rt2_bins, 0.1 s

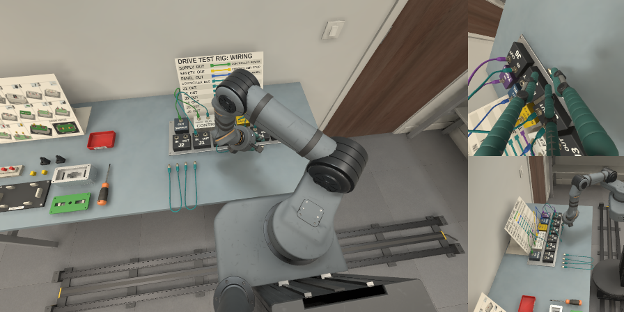R 495 -28 64, 27 -56 -79, -95 -3 -30, 34. Base. Head -8 62. Camera 3 160 904, 46 -7 -88, -14 -99 0

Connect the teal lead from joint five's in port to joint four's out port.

0 130 125 124 128 128 128 188 128 128 128 128 128
